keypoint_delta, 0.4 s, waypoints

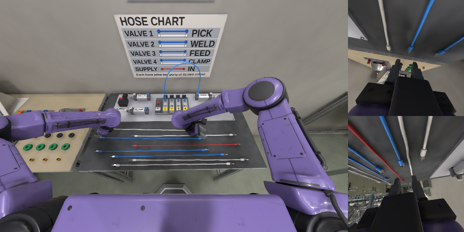R 174 619 316, 69 72 -2, 2 0 100, 32. L -446 620 322, -69 73 -2, 3 0 -100, 32. Base. Head 0 54. Camera 684, 0 81 58, 100 0 0

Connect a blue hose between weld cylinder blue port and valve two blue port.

R493513492505497505502497505 L497514494493495504496495504 B500500500 E499500
